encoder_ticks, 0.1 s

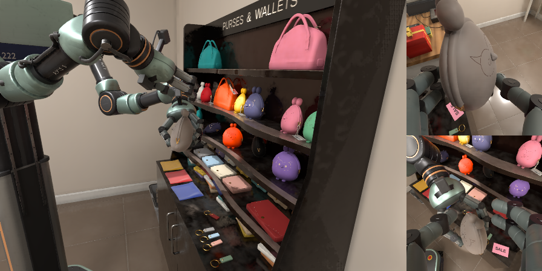R joints 51 -6 64 54 -97 25, 656 11 572, 7 85 -53, 100 -8 1, 45, tips 0 -31 145, 12 31 147, -12 31 147. L joints 25 -4 84 45 -76 23, 645 34 443, 43 -74 -52, -90 -42 -14, 49, tips 0 33 145, 12 -36 146, -12 -29 146. Torso joints 941. Camera 945 -489 630, -40 88 -28, 91 42 1
2626,1981,2776,2661,948,2328,45,0,-31,145,12,31,147,-12,31,147,2333,1997,3000,2564,1188,2310,49,0,33,145,12,-36,146,-12,-29,146,941

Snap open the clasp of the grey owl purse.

2625,1980,2779,2661,946,2329,46,0,-32,145,12,31,147,-12,31,147,2333,1998,2999,2565,1189,2310,34,0,11,139,12,-18,143,-12,-13,142,941
